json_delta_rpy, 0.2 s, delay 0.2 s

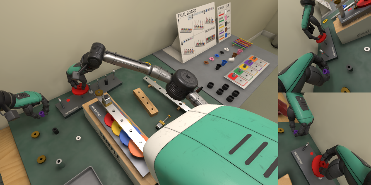R 714 65 99, 1 0 -100, 87 50 0, 16, tips 15 31 125, 25 62 125, 7 61 125, -10 43 56, -22 42 50. L 693 246 63, 0 0 -100, -38 93 0, 11, tips 16 -33 125, 24 -59 126, 6 -59 126, -10 -41 59, -21 -40 53. Base. Camera 201 189 621, 48 -46 -75, -62 -78 8

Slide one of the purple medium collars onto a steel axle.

{"right": {"position": {"x": 0.3, "y": 1.0, "z": -3.3}, "grip": 0.01, "index": {"index_x": -0.8, "index_y": -1.2, "index_z": -0.3}}, "left": {"grip": 0.00}}
